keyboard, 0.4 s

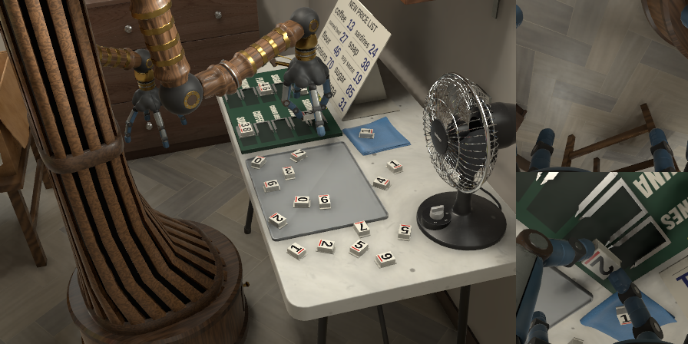R 73 962 1624, 0 100 -1, 97 0 23, 29, tips 0 -25 177, 116 0 176, 0 24 177, -129 0 171. L -477 1207 1982, 0 100 0, 44 0 -90, 195, tips 0 110 179, 110 0 179, 0 -110 179, -110 0 179. Base. Camera 1774, -5 58 81, 100 8 0

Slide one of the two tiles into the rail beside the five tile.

R> f4 w89 e1 x15
